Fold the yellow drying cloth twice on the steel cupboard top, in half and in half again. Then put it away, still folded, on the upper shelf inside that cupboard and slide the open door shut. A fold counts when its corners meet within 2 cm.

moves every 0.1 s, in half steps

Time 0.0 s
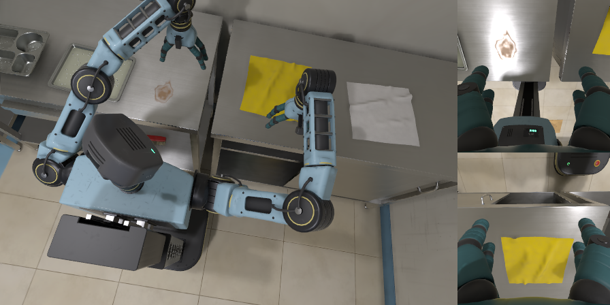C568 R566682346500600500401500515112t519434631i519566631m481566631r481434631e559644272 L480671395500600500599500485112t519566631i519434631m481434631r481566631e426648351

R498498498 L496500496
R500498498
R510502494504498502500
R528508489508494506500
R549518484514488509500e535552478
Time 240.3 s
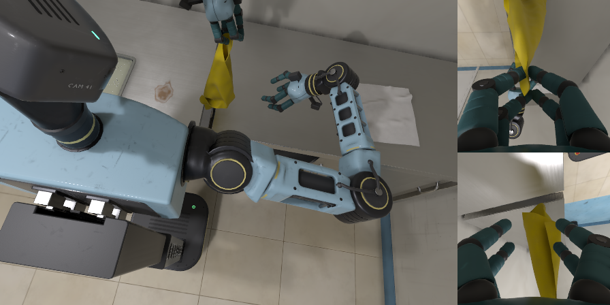C568 R552671367442577528455499411056t518464631i519536631m481536631r481464631e577623275 L515627379540591501513493599000t519498630i519486630m481493631r481503631e422566349

hold
hold
hold
hold
Re498512498
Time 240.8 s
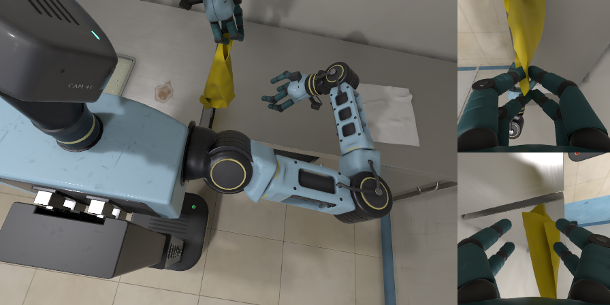C568 R552671367442577528455499411056t518464631i519536631m481536631r481464631e577623275 L515627379540591501513493599000t519498630i519486630m481493631r481503631e422566349

Re494530498
Re488554501
Re480574503
R496498496e472588507
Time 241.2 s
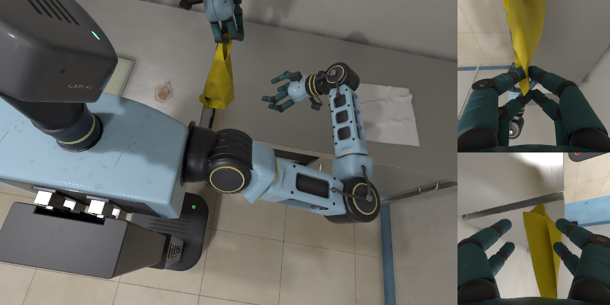C568 R552671367443577528455500411056t518464631i519536631m481536631r481464631e576630275 L515627379540591501513493599000t519498630i519486630m481493631r481503631e422566349

Re465598514
Re459600522
Re455596528
hold
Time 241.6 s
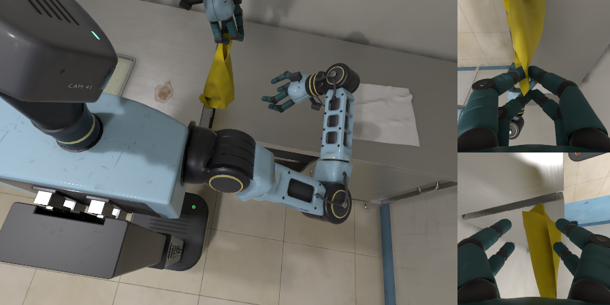C568 R552671367442577528455500411056t518464631i519536631m481536631r481464631e570645277 L515627379540591501513493599000t519498630i519486630m481493631r481503631e422566349

hold
hold
hold
R498498498
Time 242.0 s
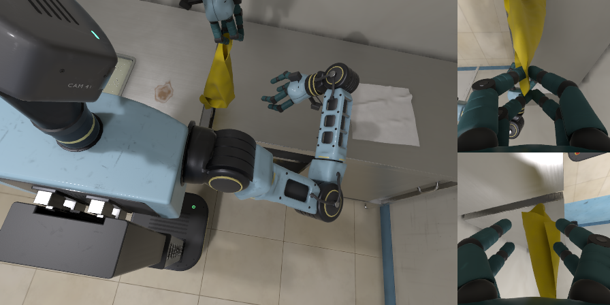C568 R551671367442577528455499410056t518464631i519536631m481536631r481464631e568649279 L515627379540591501513493599000t519498630i519486630m481493631r481503631e422566349

hold
hold
hold
R494502498502498502500t500505500i500495500m500495500r500505500 L496498498500506500500
R490508496502496504500 L496498496502514500500
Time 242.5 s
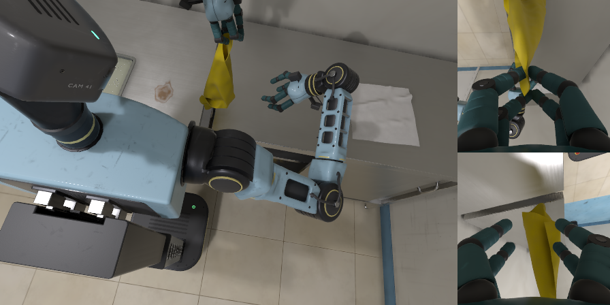C568 R551671367442576528456500410052t518466631i519534631m481534631r481466631e568649279 L515627379540591501515493599000t519498630i519486630m481493631r481503631e422566349

R486514497502494508500t500505500m500495500r500505500 L494498496504522502500
R482516497502494510500i500496500m500496500r500504499 L494498496506528502500
R480520497505492512500t500508498i500488498m500488498r500512497 L494498496508534502500
R478522497505490514500t500503500i500496500m500496500r500504500 L494498494508536502500
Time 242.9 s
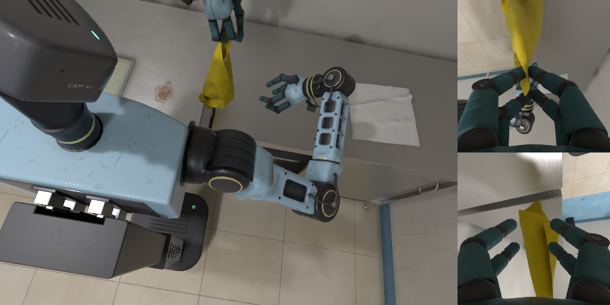C568 R549674367437573527459499409037t518473630i519526630m481526630r481474630e566651279 L515627379539592497530490595000t519498630i519486630m481493631r481503631e422567351

R476524497505490514500t500499501i500501501m500501501r500498501e484522507 L492500494508540504500
R476524497505490514500t500496501i500505501m500505501 L492500494508540502500
R476524495505490514500 L492498496508540502500
R476524495505490514500t500499500 L492500496508540502500
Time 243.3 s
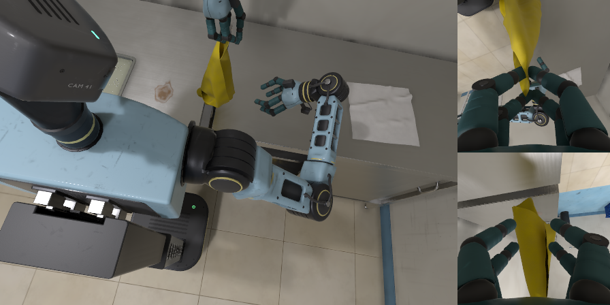C568 R545678367430567525465498406043t518470631i519529631m481530631r481470631e564654280 L514627378537593493549487586000t519498630i519486630m481493631r481503631e422570353

R476524495505490514500 L492498496508540502500
R476524497507490514500 L494498494508542500500
R476524497507490514500 L494498494508542500500
R476524497507492516500 L494498494506540500500
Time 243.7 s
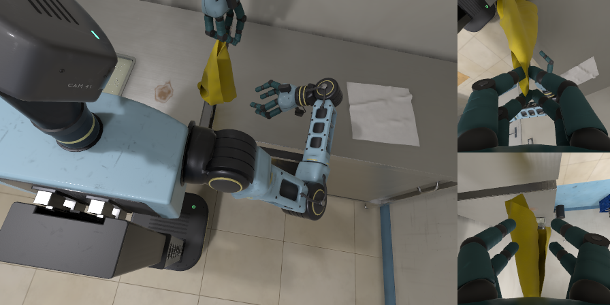C568 R542682367424560523470499405044t518470631i519530631m481530631r481470631e562657281 L513627378535593489567483572000t519498630i519486630m481493631r481503631e422572355

R476524495505492516500 L492500494506540500500
R476524495505492514500 L492500494506538498500
R478520497505492512500 L494500494506536498500
R480518497505492512500 L494498496504532498500
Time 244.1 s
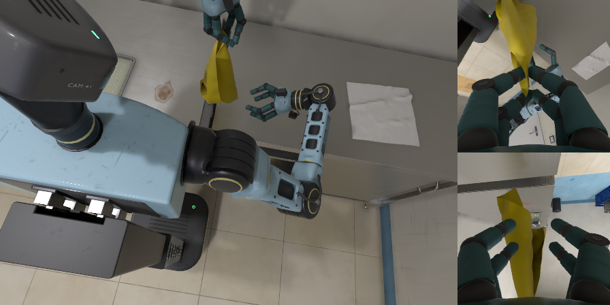C568 R538686366418554521474499403044t518470631i519530631m481530631r481470631e560660281 L513627377533593485580481556000t519498630i519486630m481493631r481503631e423575357

R484514497504494510500 L494498496504526498500
R488510497504496506500 L496498496502520498500
hold
R494502498 L496500496502508500500
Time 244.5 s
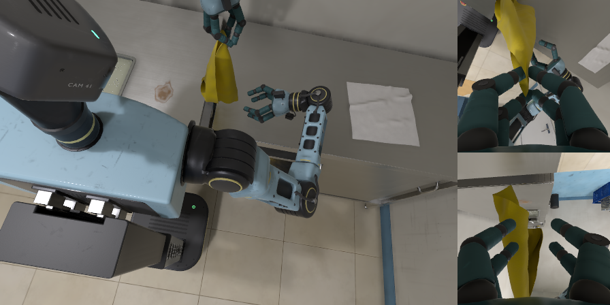C568 R537687366416550520477500403044t518470631i519530631m481530631r481470631e558661282 L512627377532593483586480547000t519498630i519486630m481493631r481503631e423576358

hold
hold
L496498498500500500500
hold
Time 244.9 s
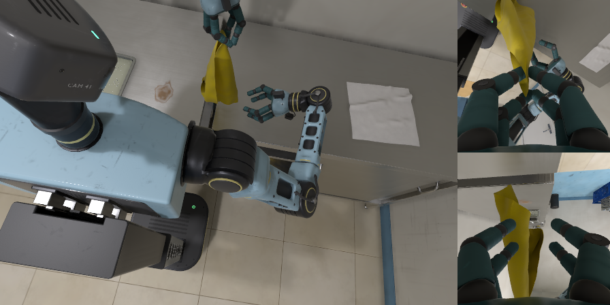C568 R537688366416550520477500403044t518470631i519530631m481530631r481470631e558661282 L512627377531593483586480546000t519498630i519486630m481493631r481503631e423576358

hold
hold
hold
hold
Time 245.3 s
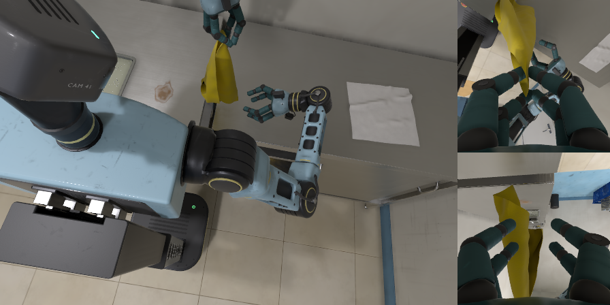C568 R537688366416550520477500403044t518470631i519530631m481530631r481470631e558661282 L512627377531593483586480547000t519498630i519486630m481493631r481503631e423577358

hold
hold
hold
hold
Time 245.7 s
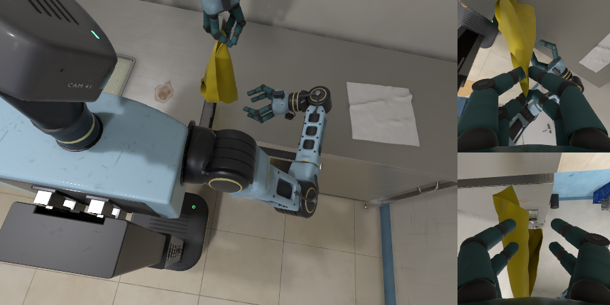C568 R537688366416550520477500403044t518470631i519530631m481530631r481470631e558661282 L512627377531593483586480547000t519498630i519486630m481493631r481503631e423577358

hold
hold
hold
hold
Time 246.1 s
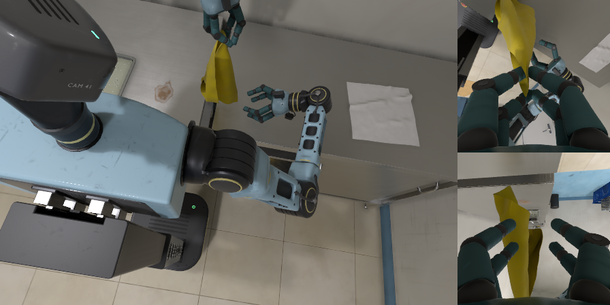C568 R537688366416550520477500403044t518470631i519530631m481530631r481470631e558661282 L512627377531593483586480547000t519498630i519486630m481493631r481503631e423577358

hold
hold
hold
hold
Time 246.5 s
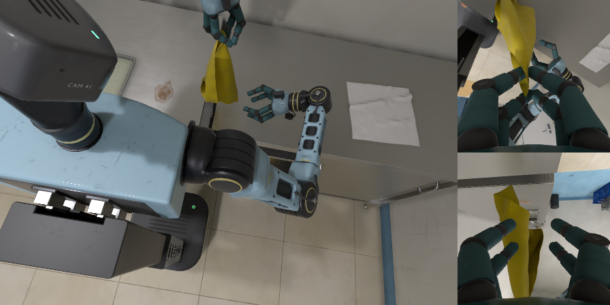C568 R537688366416550520477500403044t518470631i519530631m481530631r481470631e558661282 L512627377531593483586480547000t519498630i519486630m481493631r481503631e423577358

hold
hold
hold
R482500495502502504500t500503500i500498500m500498500r500503500
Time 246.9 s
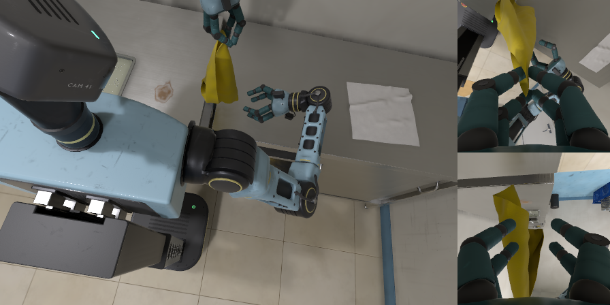C568 R537688366416550520477500403044t518470631i519530631m481530631r481470631e558661282 L512627377531593483586480547000t519498630i519486630m481493631r481503631e423577358

R468502494502504508500t500509500i500492500m500492500r500508500
R452506492503508512500t500506498i500491498m500491498r500509498
R444506493505508514500t500504500i500496500m500496500r500505500
R438508493505510516500t500505500i500496500m500495500r500505500
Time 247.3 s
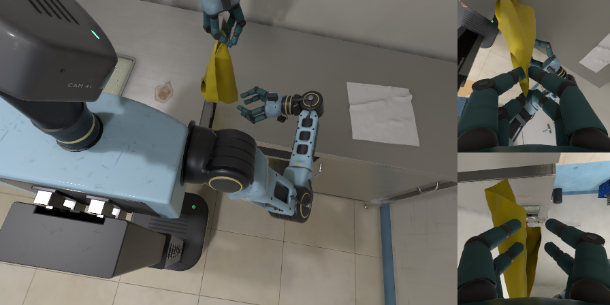C568 R530688366414545524473500404030t518477631i519523630m481523630r481477631e555663279 L512627377531593483586480547000t519498630i519486630m481493631r481503631e423577358

R436506493505508516500t500503501i500497501
R436506493505508516500t500503500r500503500e459526478
R436506495505506514500t500506498i500491497m500490497r500510497e459526482
R436504499502506510500t500501500i500499500m500499500r500501500
